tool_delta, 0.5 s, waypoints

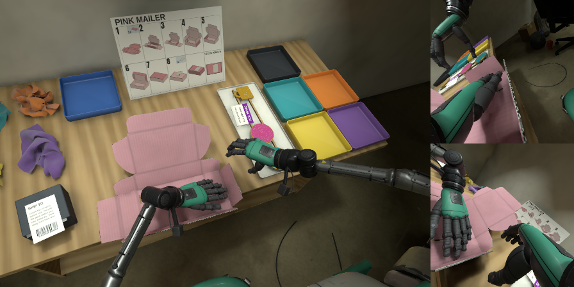R 181 751 403, -32 93 18, -81 -37 45, 78, tips 15 0 124, 21 93 125, 4 93 125, -13 93 122, -28 95 107. L 57 867 280, 14 99 0, -89 12 -45, 30, tips 55 -104 74, 26 -143 97, 4 -153 102, -17 -144 98, -40 -122 86. Base. Camera 1654, 11 84 53, 99 -13 0

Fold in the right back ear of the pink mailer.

R444507534532509456501t501500500i500500500m500500500r500500500l500500500 L470575479500501509499t500500500i500500500m500500500r500500500l500500500 B500500500
